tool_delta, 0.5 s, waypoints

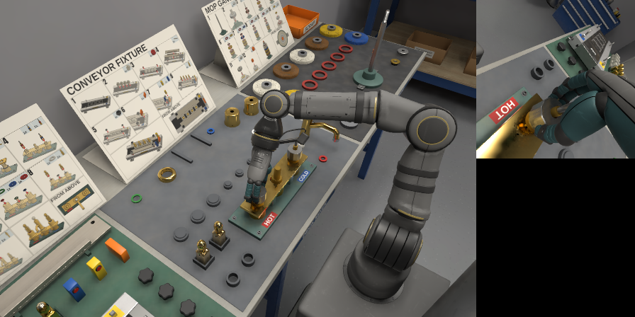R 44 684 545, 0 100 0, -46 0 -89, 32, tips 13 17 104, 20 62 105, 5 62 105. Base. Camera 779, 0 72 69, 100 1 0

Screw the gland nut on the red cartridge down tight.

R500501500500500558486t501515497i500492499m500492498 B500500500
